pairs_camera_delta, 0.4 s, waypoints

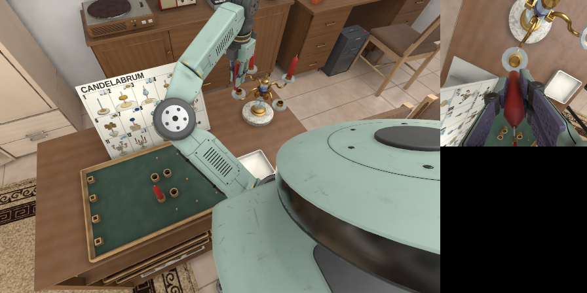R 59 -243 768, 0 54 84, 78 52 -34, 17. Base. Camera 763, 2 -55 -83

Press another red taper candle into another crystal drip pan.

position x=+14 y=-5 z=+18 rotation rx=+0.6 ry=+0.3 rz=-0.2 grip=-5 | base forward=+0 left=+0 turn_left=+0.0
